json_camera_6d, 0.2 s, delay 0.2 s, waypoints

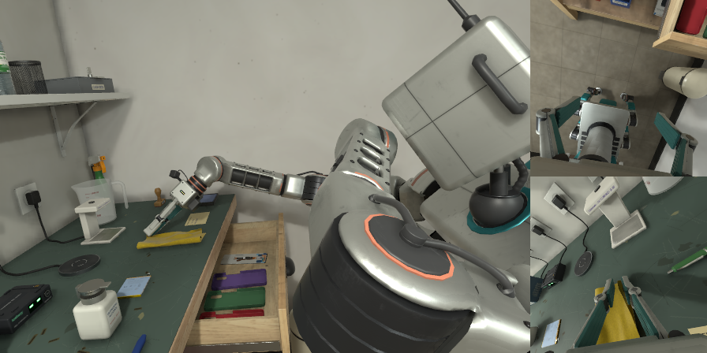R -346 164 1024, -69 72 -11, 5 20 98, 19. L 198 206 603, 14 96 24, 4 -25 97, 144. Camera 1266, -10 -96 -25
{"right": {"position": [-0.346, 0.164, 1.024], "rotation": [-0.723, -0.667, 0.178, 0.054, 0.201, 0.978], "gripper": 0.019}, "left": {"position": [0.198, 0.206, 0.603], "rotation": [-0.989, 0.127, 0.075, 0.041, -0.253, 0.967], "gripper": 0.144}}

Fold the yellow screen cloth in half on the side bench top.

{"right": {"position": [-0.341, 0.157, 1.019], "rotation": [-0.722, -0.668, 0.180, 0.055, 0.203, 0.978], "gripper": 0.026}, "left": {"position": [0.197, 0.207, 0.603], "rotation": [-0.989, 0.128, 0.075, 0.041, -0.252, 0.967], "gripper": 0.144}}
